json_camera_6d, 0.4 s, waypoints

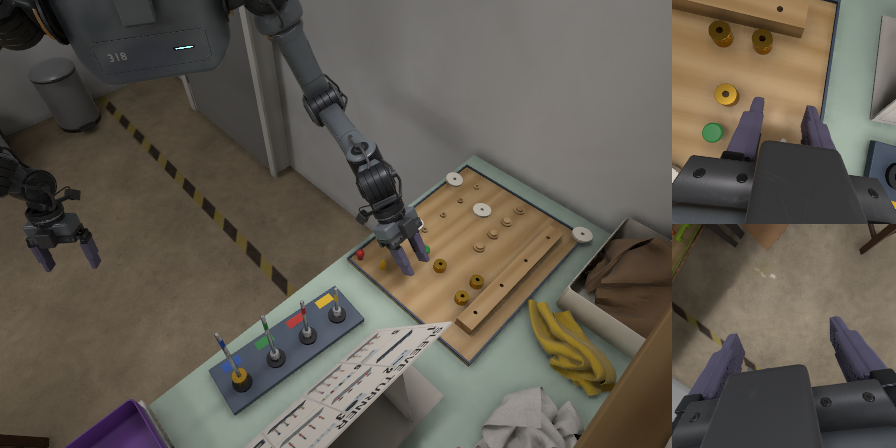R -608 89 982, 4 81 58, -100 7 -3, 94. L 177 88 956, 45 84 31, -72 55 -43, 42. Base. Camera 1632, -2 -64 -77
{"right": {"position": [-0.608, 0.089, 0.982], "rotation": [0.065, 0.582, -0.811, -0.997, 0.070, -0.030], "gripper": 0.094}, "left": {"position": [0.177, 0.088, 0.956], "rotation": [0.525, 0.031, -0.851, -0.722, 0.546, -0.425], "gripper": 0.042}, "base": [0.000, 0.000, 0.000]}

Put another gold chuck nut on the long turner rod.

{"right": {"position": [-0.608, 0.089, 0.982], "rotation": [0.065, 0.582, -0.811, -0.997, 0.071, -0.029], "gripper": 0.094}, "left": {"position": [0.255, 0.105, 0.947], "rotation": [0.525, 0.027, -0.851, -0.719, 0.548, -0.427], "gripper": 0.042}, "base": [0.000, 0.000, 0.000]}
